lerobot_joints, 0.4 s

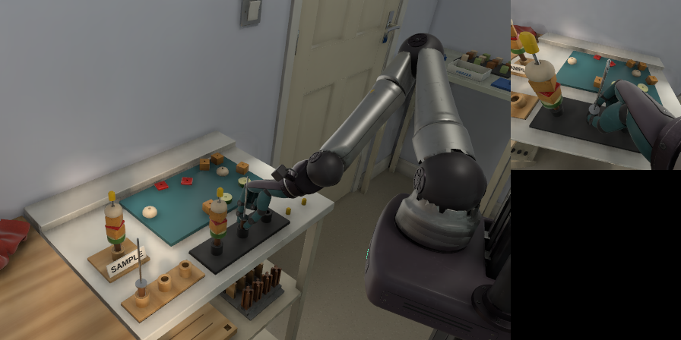R joints 69 69 62 139 -155 49 140, 444 8 51, 22 40 -89, 90 -44 3, 3, tips 15 33 124, 16 57 126, 7 45 62, -10 42 56, -22 42 51. Torso joints 680. Camera 158 738 710, 29 -78 -55, -91 -40 9
{"j1.pos": 68.9, "j2.pos": 68.9, "j3.pos": 62.0, "j4.pos": 139.3, "j5.pos": -155.3, "j6.pos": 48.7, "j7.pos": 140.1, "grip.pos": 3, "thumb_x.pos": 15.1, "thumb_y.pos": 33.5, "thumb_z.pos": 124.3, "index_x.pos": 16.1, "index_y.pos": 57.0, "index_z.pos": 125.7, "middle_x.pos": 6.6, "middle_y.pos": 45.2, "middle_z.pos": 62.5, "ring_x.pos": -10.4, "ring_y.pos": 42.5, "ring_z.pos": 55.8, "little_x.pos": -22.0, "little_y.pos": 41.7, "little_z.pos": 51.1, "t1.pos": 680.0}

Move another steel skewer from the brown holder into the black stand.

{"j1.pos": 69.0, "j2.pos": 68.9, "j3.pos": 62.0, "j4.pos": 139.2, "j5.pos": -155.2, "j6.pos": 48.5, "j7.pos": 139.9, "grip.pos": 5, "thumb_x.pos": 15.1, "thumb_y.pos": 31.0, "thumb_z.pos": 124.3, "index_x.pos": 15.9, "index_y.pos": 59.1, "index_z.pos": 125.7, "middle_x.pos": 6.6, "middle_y.pos": 45.2, "middle_z.pos": 62.3, "ring_x.pos": -10.6, "ring_y.pos": 42.7, "ring_z.pos": 55.5, "little_x.pos": -21.6, "little_y.pos": 41.7, "little_z.pos": 51.0, "t1.pos": 679.8}
